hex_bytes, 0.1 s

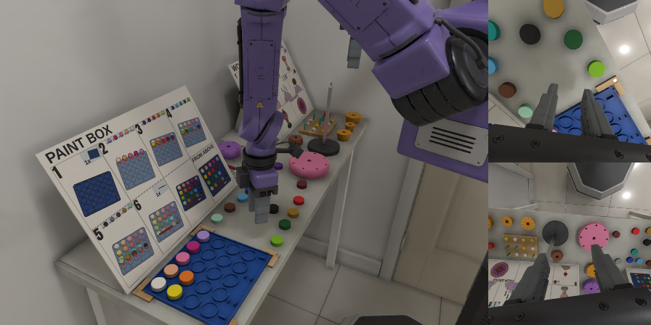R 291 246 969, 0 100 0, -23 0 -97, 60. L 29 490 629, -1 100 0, 29 0 -96, 34. Base. Camera 1335, 0 50 87, 100 0 0

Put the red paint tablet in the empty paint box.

8008008008008008005D58F077E816800800800A3B800800800
